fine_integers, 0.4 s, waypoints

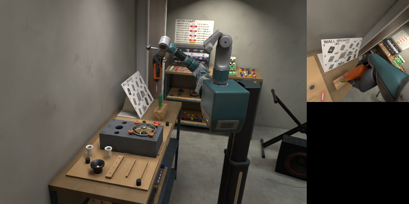R 296 -596 399, 0 -1 -100, 22 -98 1, 36, tips 15 22 124, 20 72 125, 4 73 125, -13 72 122, -28 69 109. Base. Camera 469 1100 836, -9 -92 -37, -100 8 2
29553,-59649,39888,31139,3418,-14,3600,1464,2151,12409,2035,7249,12489,386,7251,12504,-1294,7175,12207,-2754,6901,10928,0,0,0

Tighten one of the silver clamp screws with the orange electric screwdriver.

35841,-45857,37988,30454,7879,-21,2096,1492,5446,11316,2009,5451,11998,389,6255,12200,-1267,6542,12025,-2746,6887,10926,1,9,-1
